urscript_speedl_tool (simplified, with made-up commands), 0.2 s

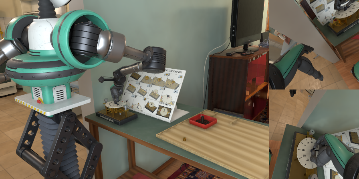R -134 474 1325, 1 100 1, -34 -1 94, 3, tips 17 33 107, 18 58 108, 7 45 63, -10 43 56, -22 42 51. L -454 449 1377, 0 100 0, -68 0 -73, 96, tips 15 12 123, 21 -106 124, 4 -106 125, -13 -107 122, -28 -104 102. Base. Camera 1390, -1 29 96, 100 5 0

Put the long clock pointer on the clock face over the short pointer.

right: speedl(in_tool([0.000, 0.000, 0.000, 0.00, 0.00, 0.00]), a=5)
right: rq_move(255)
right: set_thumb([-0.002, -0.015, 0.007])
right: set_index([-0.004, 0.015, 0.010])
right: set_middle([0.000, 0.000, 0.000])
right: set_ring([0.000, 0.000, 0.000])
right: set_little([0.000, 0.000, 0.000])
left: speedl(in_tool([0.000, 0.000, 0.000, 0.00, 0.00, 0.00]), a=5)
left: rq_move(0)
left: set_thumb([0.000, 0.000, 0.000])
left: set_index([0.000, 0.000, 0.000])
left: set_middle([0.000, 0.000, 0.000])
left: set_ring([0.000, 0.000, 0.000])
left: set_little([0.000, 0.000, 0.000])
set_base([0.000, 0.000, 0.00])
